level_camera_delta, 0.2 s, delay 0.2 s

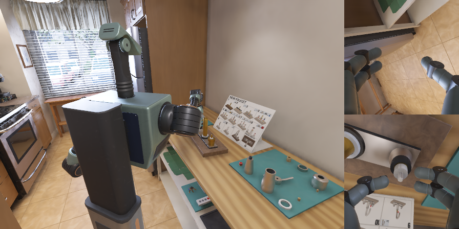R 184 534 1141, 13 99 6, -56 2 83, 34, tips 0 -26 130, 12 25 130, -12 25 131. L -314 699 1125, 17 72 68, -22 70 -68, 60, tips 0 39 145, 12 -38 147, -12 -38 146. Base. Camera 1498, -2 37 93, 100 5 0

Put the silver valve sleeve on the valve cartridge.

R547458508509509505506t500497500i500503500m500503500 L500500500500500500500t500500500i500500500m500500500 B500500500
